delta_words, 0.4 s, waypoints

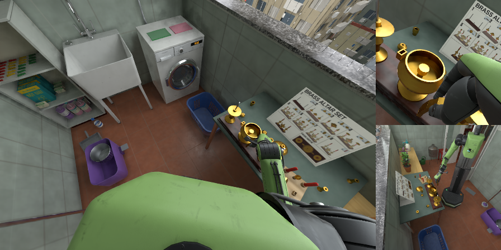R 358 661 237, -8 99 9, 74 0 67, 2, tips 15 36 124, 16 60 125, 6 45 62, -10 43 55. Base. Camera 886, 0 88 48, 100 0 0

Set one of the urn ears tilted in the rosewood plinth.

R up 1 away 1 tipaway 0 close 1t506539477i509459475m500500500r500499500 B500500452
